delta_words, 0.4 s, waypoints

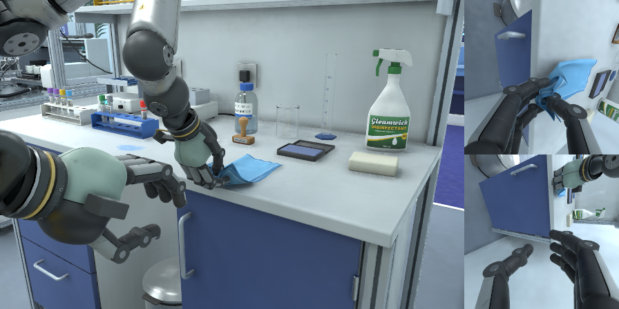R -92 204 407, 48 52 70, 31 -85 42, 26, tips 0 -23 145, 23 21 147, 0 21 147, -23 21 146. L -36 292 743, 32 82 47, 47 -57 68, 0, tips 0 7 146, 23 4 144, 0 -10 149, -23 5 143. Camera 1176, 0 31 95, 100 0 0

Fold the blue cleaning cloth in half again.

R right 0 open 1t500500500i500500500m500500500r500500500 L right 9 up 32 away 12 tipnear 2 tipleft 1t500485492i500501500m500514495r500500500
